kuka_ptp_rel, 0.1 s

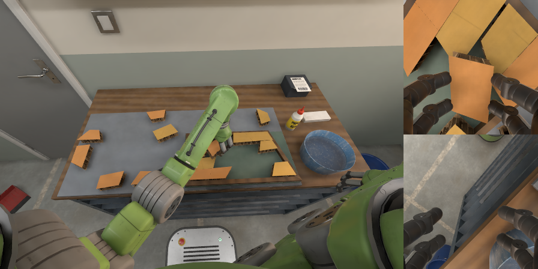R joints 66 -35 96 53 115 154 8, 229 -529 109, 0 0 -100, 75 66 0, 64, tips 18 -40 147, 18 40 147, -18 40 147, -18 -40 146. L joints -37 -2 75 39 60 -149 -43, 449 -80 99, -1 1 -100, 77 64 0, 44, tips 18 30 147, 18 -30 146, -18 -29 147, -18 29 146. Torso joints 745. Base. Head -3 56. Camera 103 -5 700, 56 -2 -83, -5 -100 0

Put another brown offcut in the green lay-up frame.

R: GRIP(64.0)
L: PTP_REL {A1 -2.09, A2 5.80, A3 -5.36, A4 -1.19, A5 -1.26, A6 1.78, A7 -5.28}
L: GRIP(28.5)
